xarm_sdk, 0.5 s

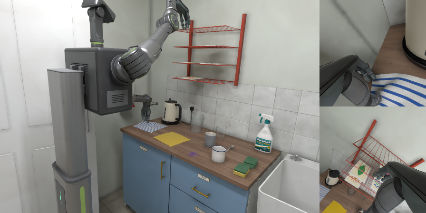R 709 34 1715, 0 0 -100, 100 0 0, 114, tips 18 -13 147, 25 124 148, 5 125 149, -15 125 145, -33 123 122. L 813 454 882, -10 -12 -99, -62 -77 15, 43, tips 18 -24 148, 25 -83 149, 5 -87 149, -15 -88 145, -33 -90 130. Camera -463 -955 1497, 69 68 -24, 70 -71 3
right.set_servo_cartesian([708.9, 34.4, 1715.2, -179.9, 0.1, 90.0])
right.set_gripper_position(850)
right.move_thumb(17.7, -12.6, 147.0)
right.move_index(25.1, 124.1, 148.4)
right.move_middle(4.7, 124.6, 149.1)
right.move_ring(-14.9, 125.1, 144.7)
right.move_little(-33.4, 122.9, 122.4)
left.set_servo_cartesian([813.3, 453.6, 882.0, 171.1, 0.2, -38.9])
left.set_gripper_position(322)
left.move_thumb(17.7, -24.2, 148.3)
left.move_index(24.8, -83.5, 148.9)
left.move_middle(4.7, -87.1, 149.0)
left.move_ring(-14.8, -88.0, 144.9)
left.move_little(-32.9, -89.5, 130.3)

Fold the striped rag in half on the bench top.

right.set_servo_cartesian([709.5, 35.0, 1715.1, -179.9, 0.1, 90.0])
left.set_servo_cartesian([829.5, 462.9, 876.3, 176.1, 0.2, -44.1])
left.set_gripper_position(354)
left.move_thumb(17.8, -24.3, 148.3)
left.move_index(25.9, -92.8, 150.0)
left.move_middle(4.7, -86.9, 148.9)
left.move_ring(-14.8, -87.2, 144.9)
